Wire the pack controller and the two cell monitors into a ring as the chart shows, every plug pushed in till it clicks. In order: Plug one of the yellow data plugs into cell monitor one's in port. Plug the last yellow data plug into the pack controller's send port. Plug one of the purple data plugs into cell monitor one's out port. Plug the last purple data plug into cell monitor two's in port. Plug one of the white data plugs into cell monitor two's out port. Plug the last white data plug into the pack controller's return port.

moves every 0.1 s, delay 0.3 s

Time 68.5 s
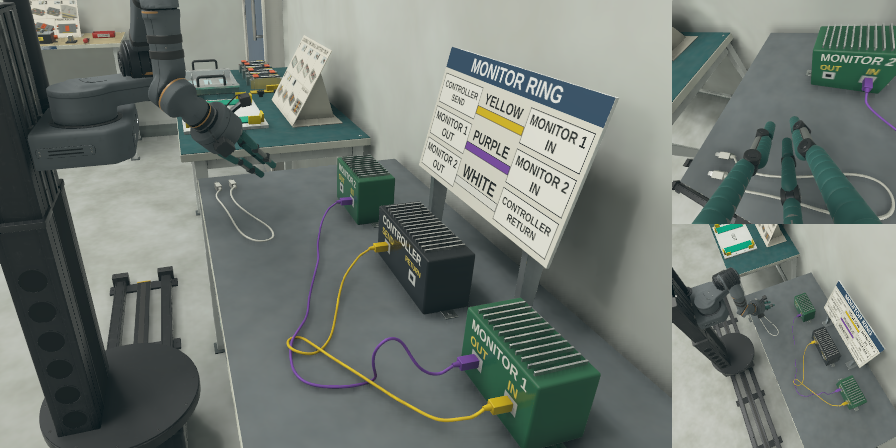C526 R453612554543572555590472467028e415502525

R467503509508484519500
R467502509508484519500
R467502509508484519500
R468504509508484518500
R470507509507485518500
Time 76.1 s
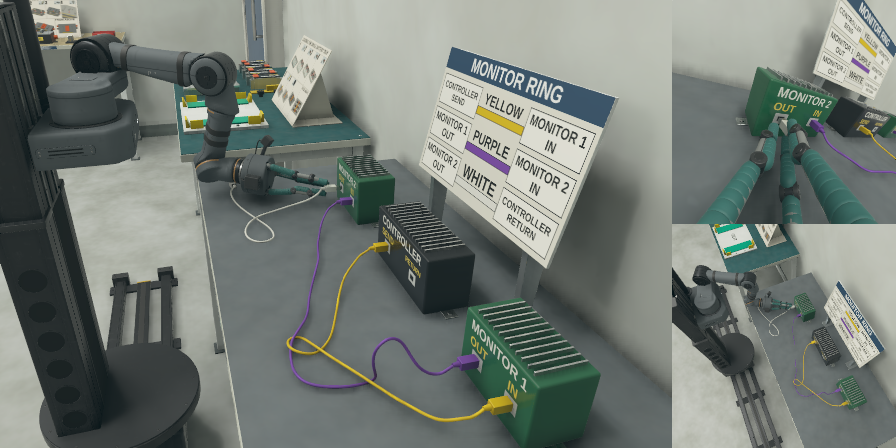C526 R492627556598510481501410456017e429561569

R505501501500501500500
R505501502
R506501503500500500500
R507501503
R507501504
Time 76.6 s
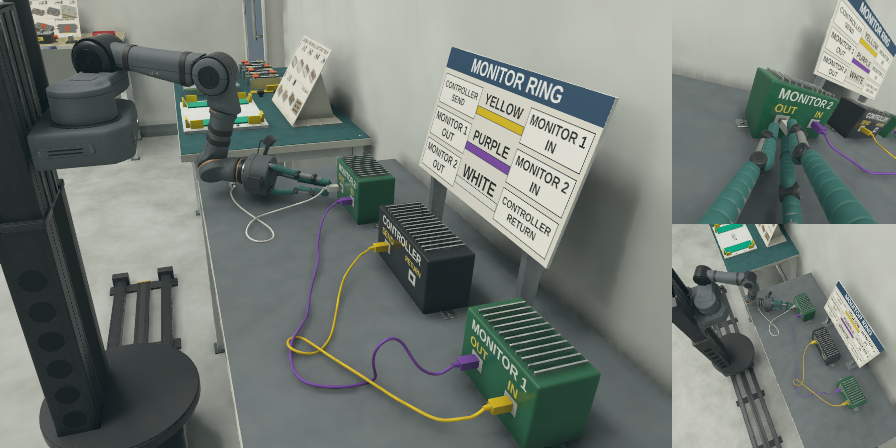C526 R494627556597510479500410456017e430561570

R508501504500499500500
R510501505
R511501506
R511500506
R501501500500500500500
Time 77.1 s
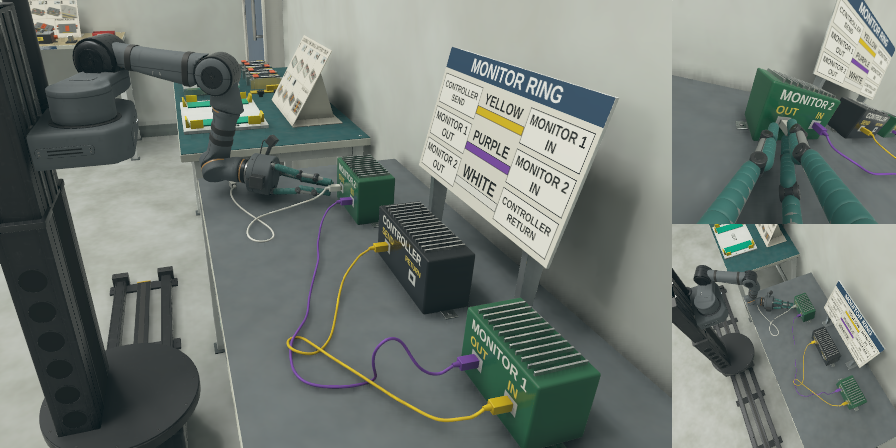C526 R495627557597509478499410456017e431561572

R501501501500498500500
hold
hold
hold
hold
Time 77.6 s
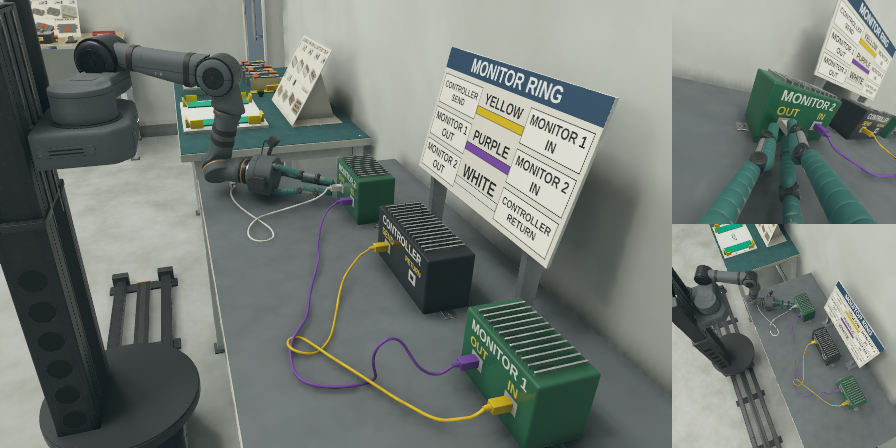C526 R496627557597509479499410456017e431562571

R500500501
R499500501500499500514
R499500501500499500511
hold
hold
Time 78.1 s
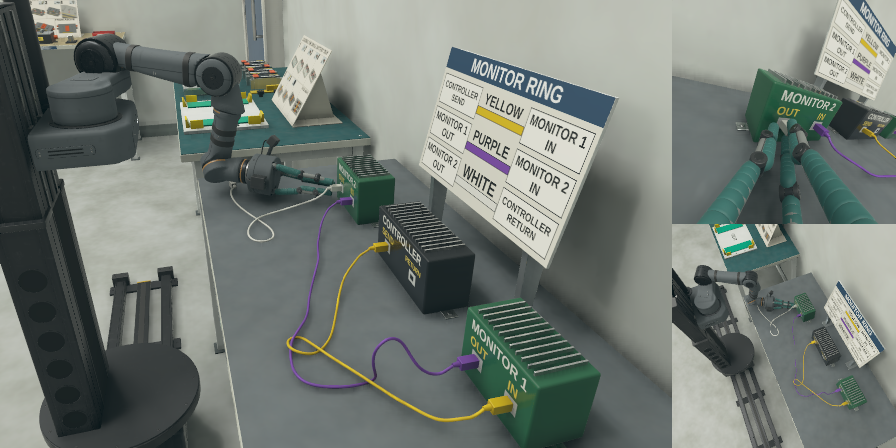C526 R496627557597509480499410455019e431561571

R498500500
R490498502
R481494504500499501500
R476484505502496504500
R476474505504493508500
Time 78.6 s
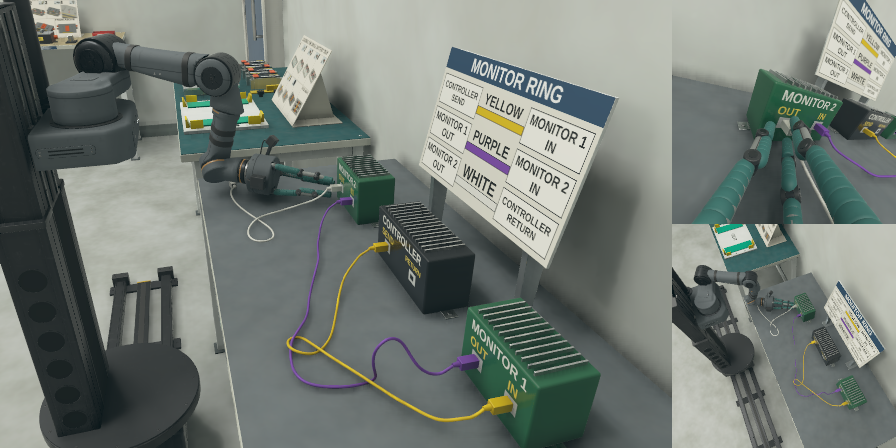C526 R493626558598510480500410455028e430561571

R479468505505490512500
R481467506507487516500
R480476506508485517500e482432455
R478488506508484517500e474443459
R477497505508484517500e472453466
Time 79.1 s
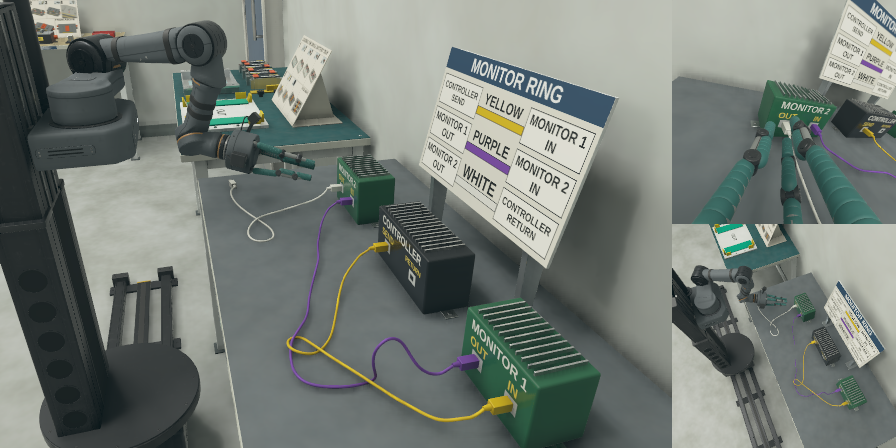C526 R481613561596529496523416450028e424534559

R476501505508484518500e473460474
R476504504508484519500e478468483
R476504503508484519500e484474488
R475504502508484519500e495478488
R475504502507484519500
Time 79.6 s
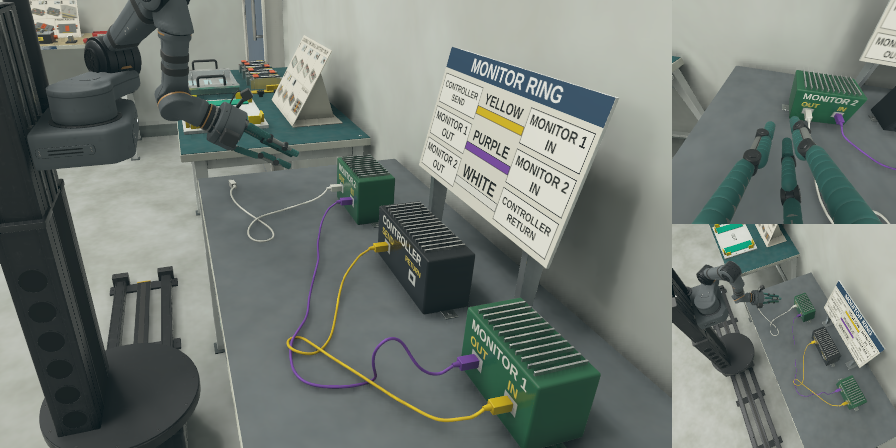C526 R469610564578556528562438452028e410509544

R476504502507485519500
R475504502508485519500
R474504502508484519500e522501483
R475503501508484519500
R474502502508484519500
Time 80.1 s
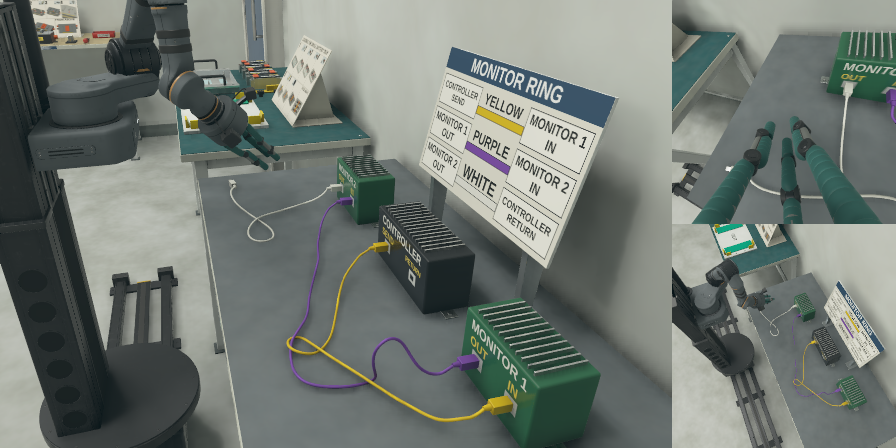C526 R455612566543572555590471468028e414501537

R475502502508485519500
R475502502508485518500
R475502502508484518500
R475503502508485519500
R477506503507485518500
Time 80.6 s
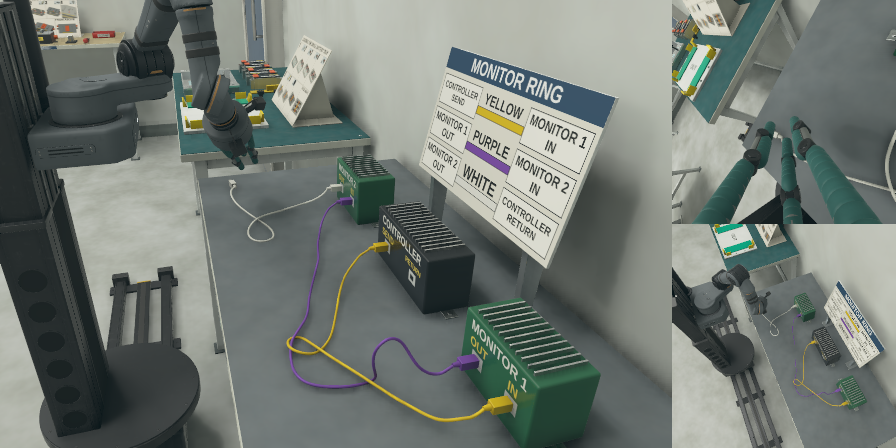C526 R441613567499570571600508494028e428506529

R481512505507486516500
R484516507506488514500
R488518507504491511500
R492518507503493508500
R496511504502496504500
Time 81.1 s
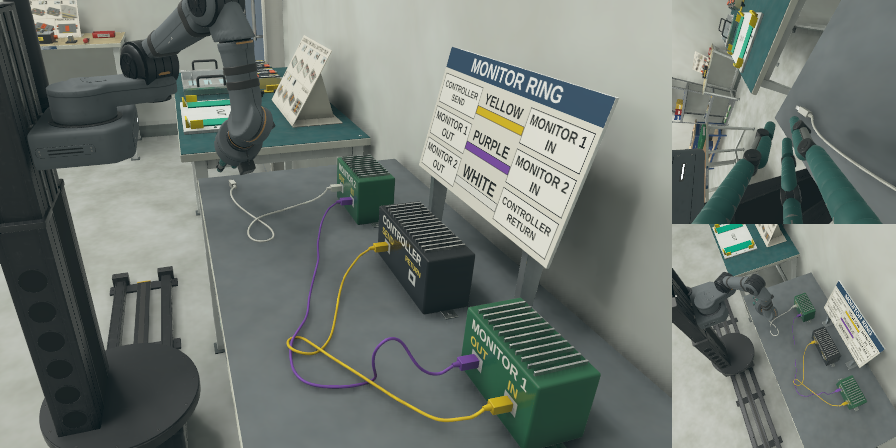C526 R429618569458553574589538524028e447522524

hold
R500500500
hold
R501501502
R506505507500501500500
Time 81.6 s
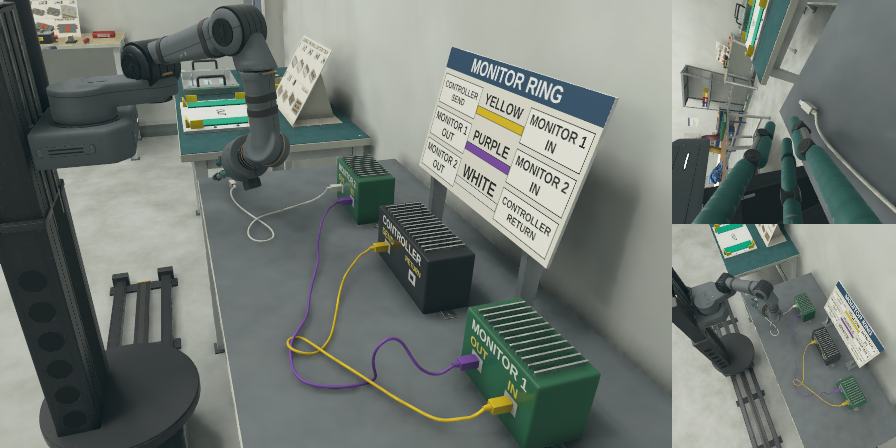C526 R427623571449547572584544531028e453531525

R510509513500502500500
R512513516500502500500
R511516516499502500500
R507517511
R502517505
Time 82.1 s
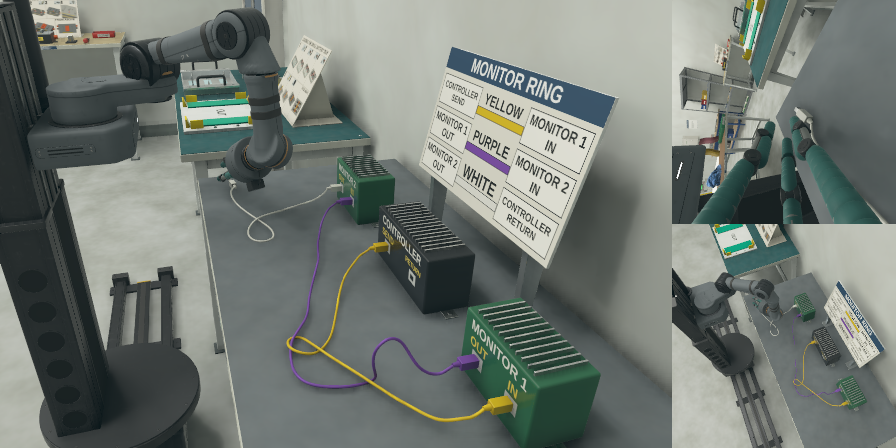C526 R431626576450547573585544529028e455534529

R501511501
R501504500
hold
R500501500500501500490
R500501500500501500490
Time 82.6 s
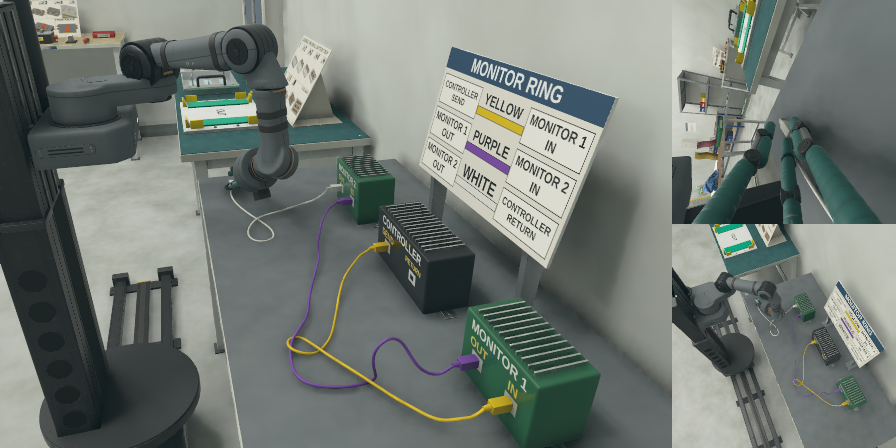C526 R432633579451547573585545528028e457541531

R500501499500500499490
R500500500500500500478
hold
hold
hold
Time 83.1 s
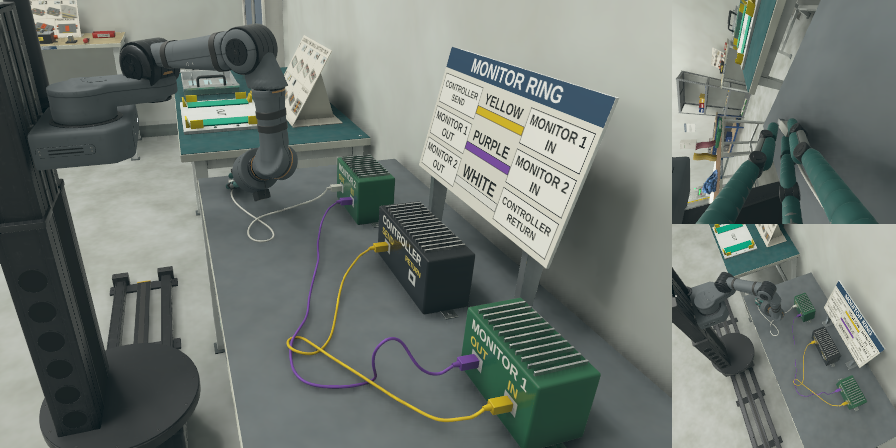C526 R432633579452547574585544528018e457541530

hold
hold
hold
R500489500499502497500
R501479498497505494500
R504472493496507491500
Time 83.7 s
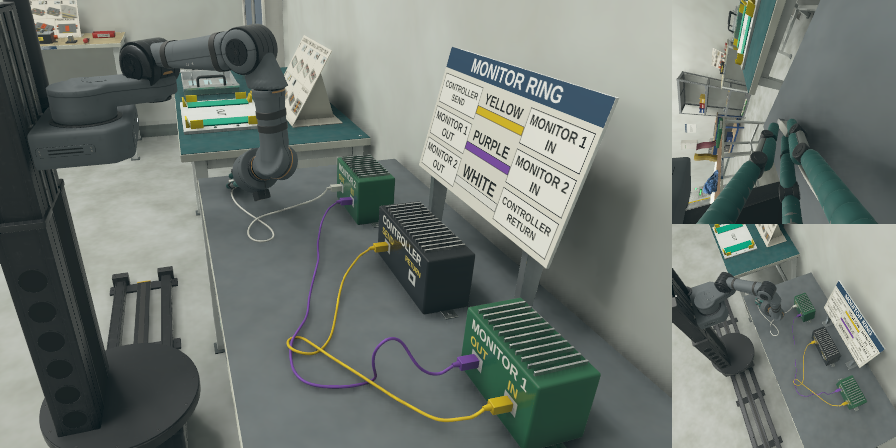C526 R432633579452547574585544528017e457541530

R509471487495509489500
R518479472494511486500
R525488457494513484500
R530495448494514484500e470483474
R532500446493514484500e474491476
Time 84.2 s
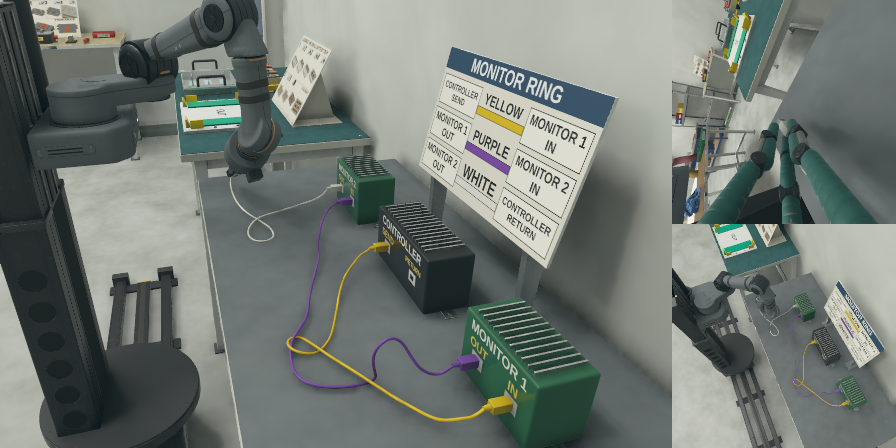C526 R436621575471560575594531512017e443518527

R532501446493513483500e476495479
R532501445492514483500
R531502445492514483500
R532502444492514483500
R532501445492515483500
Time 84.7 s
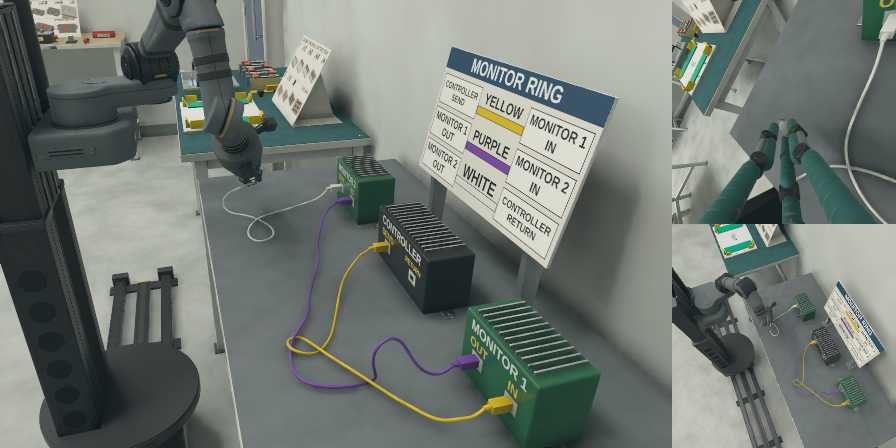C526 R453619546511571569599499485017e428513514

R532500446492515483500
R531499445492514483500
R530499444492514482500
R531500444492515482500
R531499445493516483500
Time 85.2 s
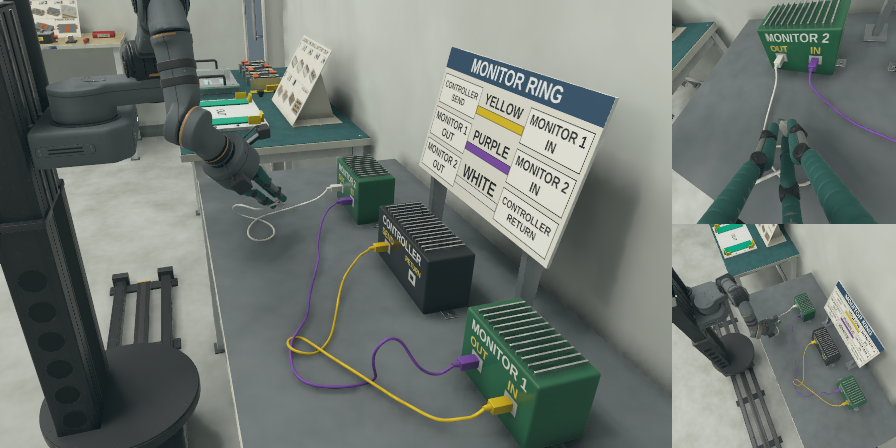C526 R470619516550570551586466463017e421517503

R532499444492515483500
R532500443492515482500
R531500444492515482500
R531499445492516482500
R531498445492516483500
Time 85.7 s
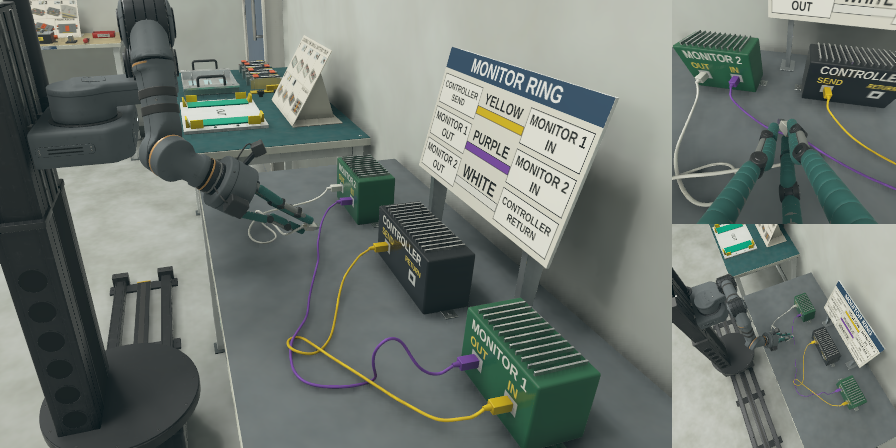C526 R487619485580554525558436450017e418531494

R531499446492515483500
R531505455493515484500
R531511467494514485500
R528516486495511489500
R524518500497507493500
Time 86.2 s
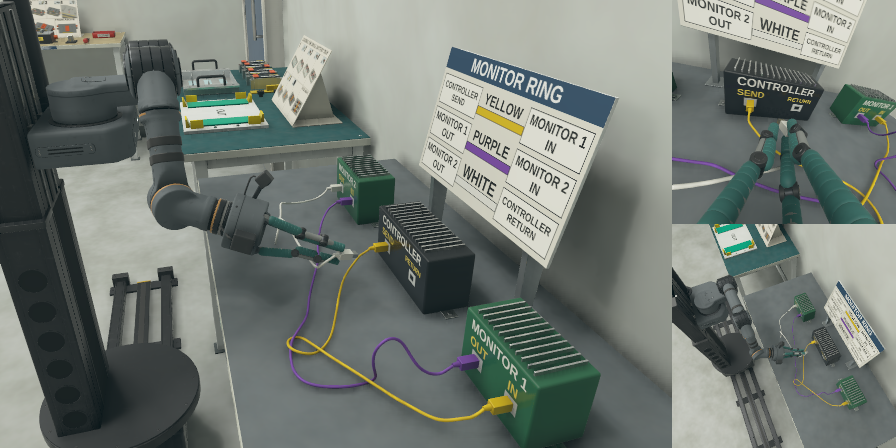C526 R504618454597526496520416450017e422553489

R522513508498504496500
R520507508499502498500
R513503506
R504502503
hold
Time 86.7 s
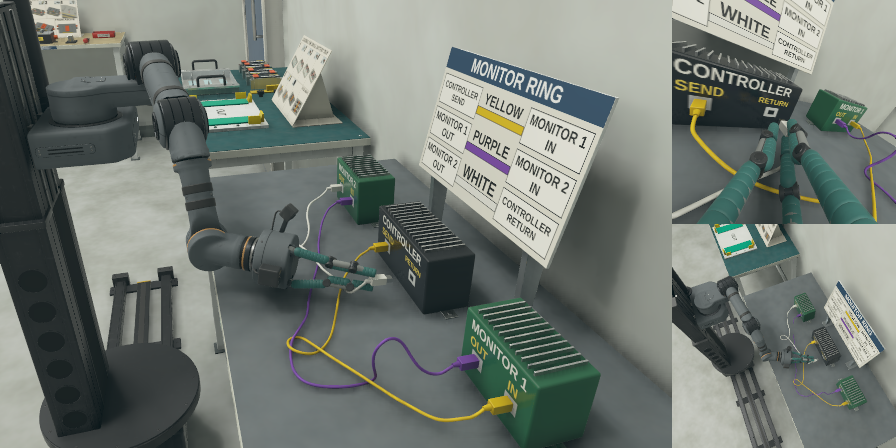C526 R518625449598510481500411455017e431570493

hold
hold
hold
R506502503
R510503505
R510502504500501501500
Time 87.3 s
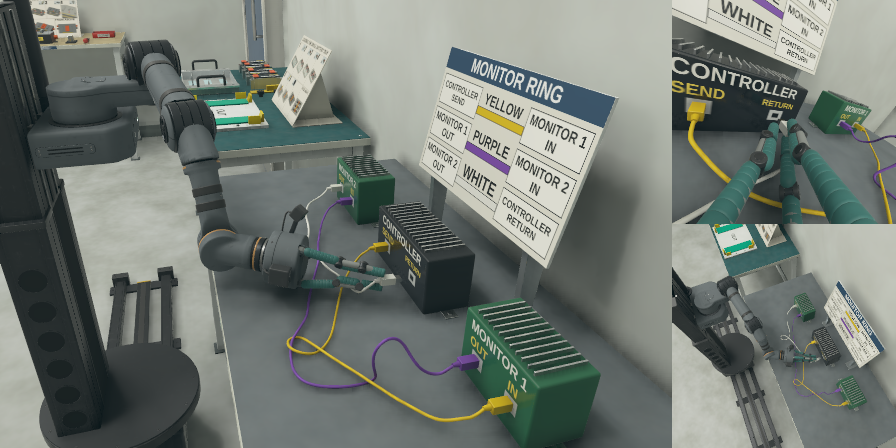C526 R520626450598510481500411455017e431570494

R508500502
R504500501
R501500500
hold
hold
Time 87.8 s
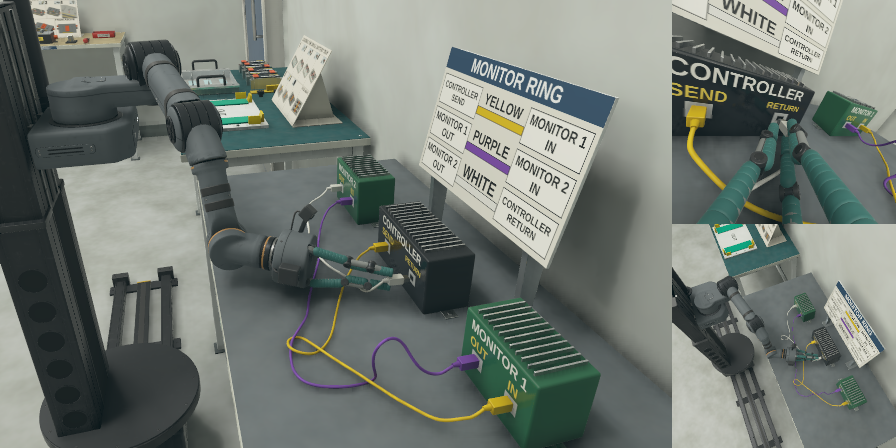C526 R524627452597510480500411455017e434571496

R501500500
R504499500500499499500
R505500501
R505501501
R505501502500500499500
R506501503
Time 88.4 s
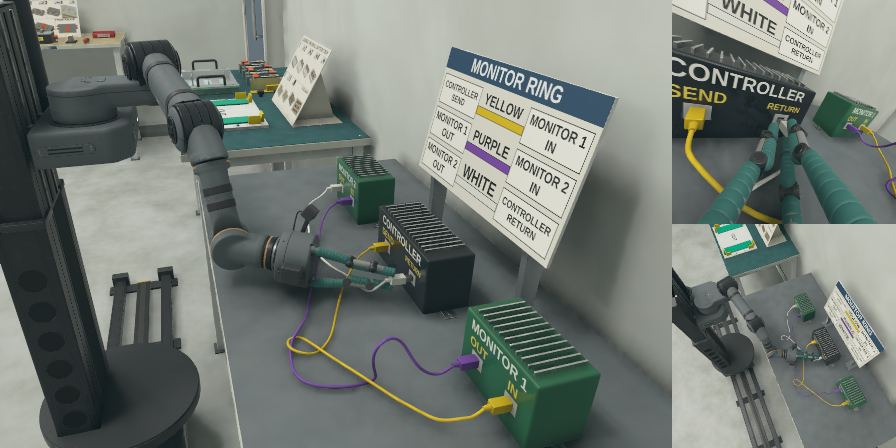C526 R525626452598510481500411454017e435572495

R508501504
R509500504
R509500504
R511500505
R513500506
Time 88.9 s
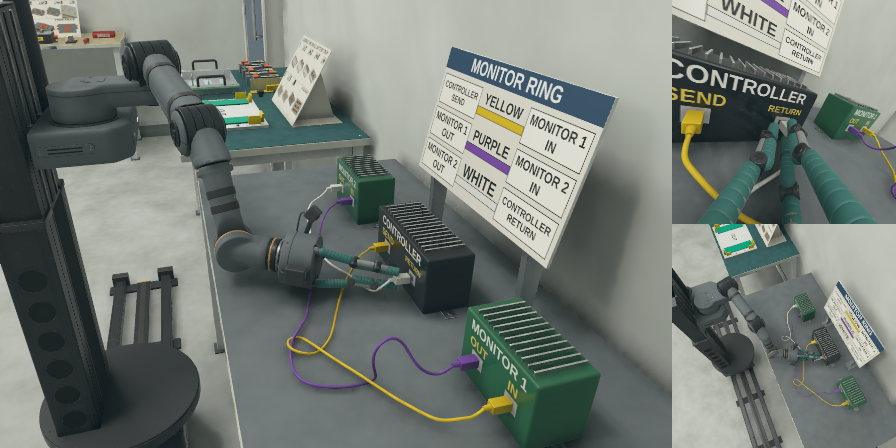C526 R527627453598508480498411454017e436573496

R514500507
R514500508
R513500507
R501501500500500500500
R501501501500499500500
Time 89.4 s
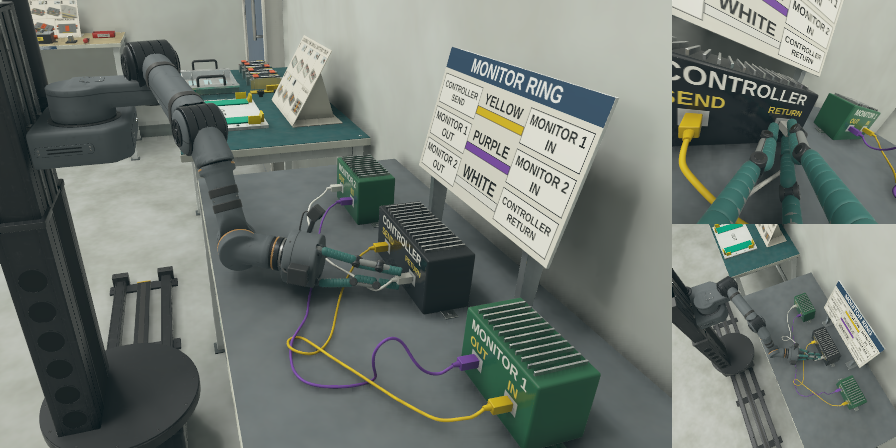C526 R528627453597508479498411454017e437573497

hold
hold
R501501502500499501500
hold
R501500502500498501515
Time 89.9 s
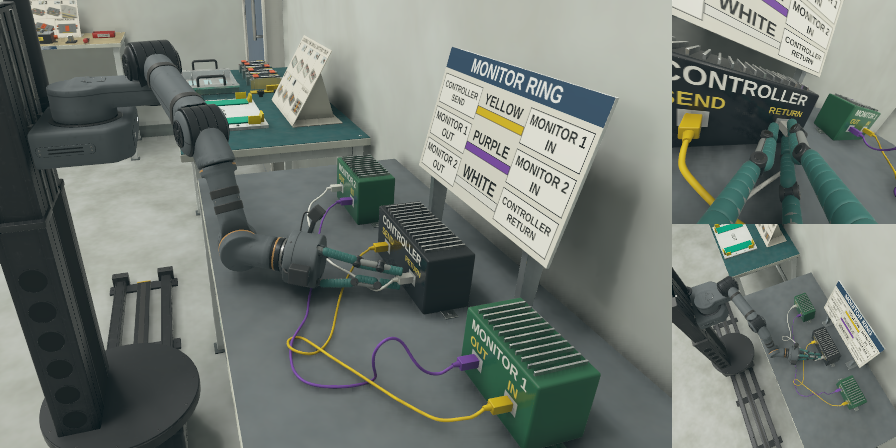C526 R528627453598508479497411454017e437573497

R501500503500498501511
hold
R499500499
R498500499
R491498501
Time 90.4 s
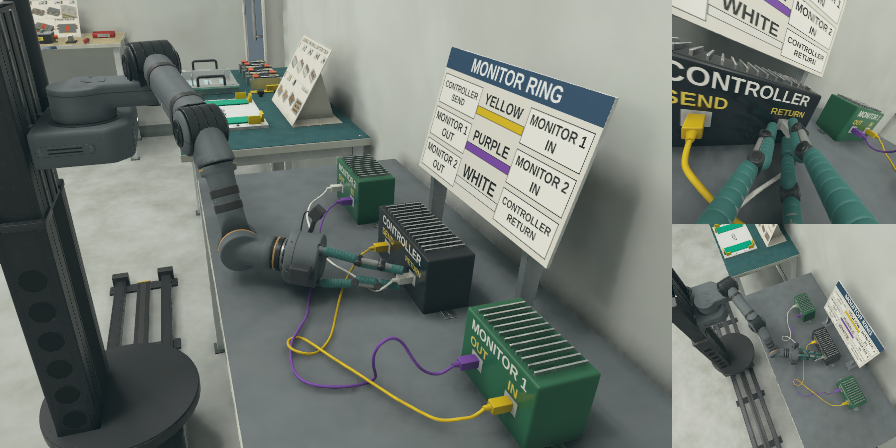C526 R528627454598509481499411454028e436572497

R482495503
R476487504
R475478504500500502500
R476467501500500504500
R478458500501499505540
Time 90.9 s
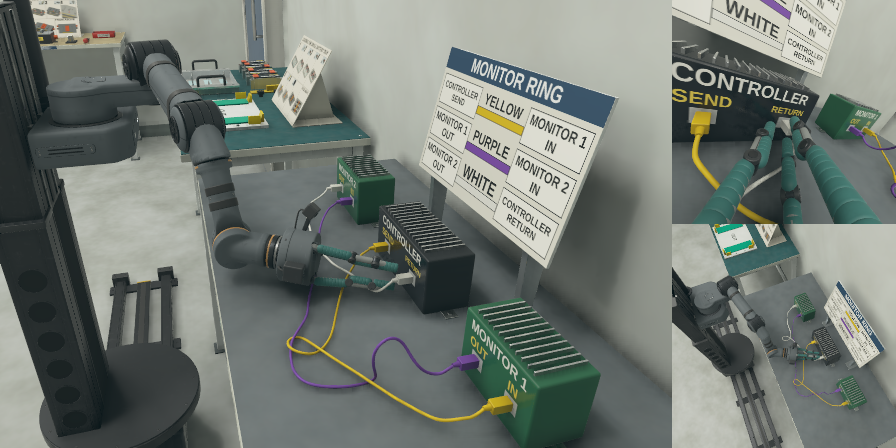C526 R523625455598509481499411454028e432568497

R477453498502499506540
R475453496502499506540
R476457495501499506540
R478463495501499506540
R481470495501500505536
